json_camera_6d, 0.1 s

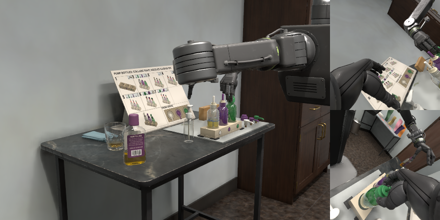R 286 -51 1478, 1 98 20, -45 18 -87, 25, tips 13 21 104, 19 59 105, 6 59 105, -8 34 54, -18 33 48. L 85 -87 1292, -7 62 78, 10 78 -62, 80, tips 13 7 104, 18 -86 105, 3 -85 106, -11 -86 103, -24 -86 87. Base. Camera 397, -1 -98 -20
{"right": {"position": [0.286, -0.051, 1.478], "rotation": [0.894, 0.085, -0.440, -0.448, 0.185, -0.875], "gripper": 0.025, "thumb": [0.013, 0.021, 0.104], "index": [0.019, 0.059, 0.105], "middle": [0.006, 0.059, 0.105], "ring": [-0.008, 0.034, 0.054], "little": [-0.018, 0.033, 0.048]}, "left": {"position": [0.085, -0.087, 1.292], "rotation": [0.993, -0.033, 0.111, 0.095, 0.781, -0.618], "gripper": 0.080, "thumb": [0.013, 0.007, 0.104], "index": [0.018, -0.086, 0.105], "middle": [0.003, -0.085, 0.106], "ring": [-0.011, -0.086, 0.103], "little": [-0.024, -0.086, 0.087]}, "base": [0.000, 0.000, 0.000]}

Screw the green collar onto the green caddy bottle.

{"right": {"position": [0.286, -0.046, 1.479], "rotation": [0.869, 0.093, -0.486, -0.494, 0.180, -0.850], "gripper": 0.010, "thumb": [0.018, 0.063, 0.081], "index": [0.017, 0.034, 0.095], "middle": [0.004, 0.036, 0.094], "ring": [-0.008, 0.034, 0.052], "little": [-0.017, 0.034, 0.046]}, "left": {"position": [0.085, -0.087, 1.292], "rotation": [0.993, -0.033, 0.111, 0.095, 0.782, -0.616], "gripper": 0.080, "thumb": [0.013, 0.007, 0.105], "index": [0.018, -0.086, 0.105], "middle": [0.004, -0.086, 0.106], "ring": [-0.011, -0.086, 0.102], "little": [-0.023, -0.086, 0.087]}, "base": [0.000, 0.000, 0.000]}
